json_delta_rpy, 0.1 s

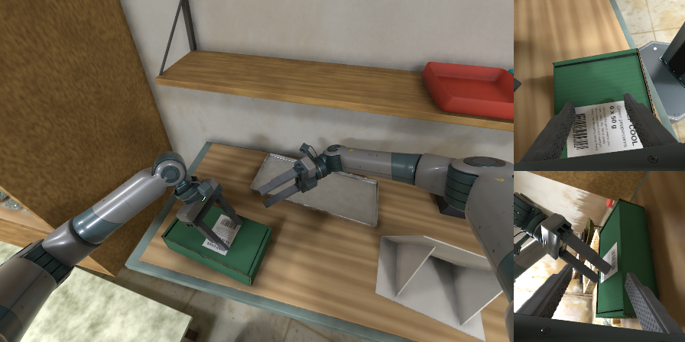R 560 -27 983, -41 88 -24, 20 -17 -96, 82. L 463 76 938, -19 -50 -85, -91 40 -3, 75. Base. Head 0 46. Camera 137 0 1540, 69 0 -72, 0 -100 0

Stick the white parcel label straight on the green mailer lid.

{"right": {"position": {"x": -1.2, "y": -9.7, "z": 1.1}, "rotation": {"roll": 0.0, "pitch": 0.4, "yaw": -2.3}, "grip": 0.91}, "left": {"position": {"x": -0.2, "y": -0.3, "z": -3.0}}}
